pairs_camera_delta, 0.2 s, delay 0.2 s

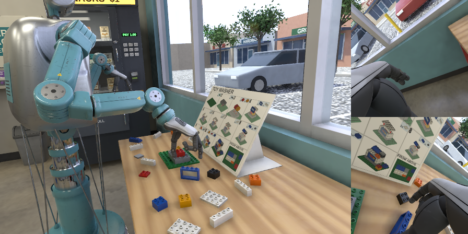R 40 129 753, 6 97 24, 97 0 -26, 51, tips 15 1 125, 15 92 126, 6 43 74. L -317 -150 1309, 7 97 24, -73 21 -65, 96, tips 15 12 123, 21 -106 124, 4 -106 125. Base. Camera 385, -7 -97 -24

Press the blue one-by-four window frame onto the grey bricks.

R: position x=+6 y=+16 z=-18 rotation rx=+0.0 ry=+4.8 rz=+1.0 grip=+1 thumb thumb_x=+0 thumb_y=-1 thumb_z=+0 index index_x=+0 index_y=+1 index_z=+0 middle middle_x=+0 middle_y=+0 middle_z=+0 | L: position x=+0 y=+0 z=+0 | base forward=+0 left=+0 turn_left=+0.0
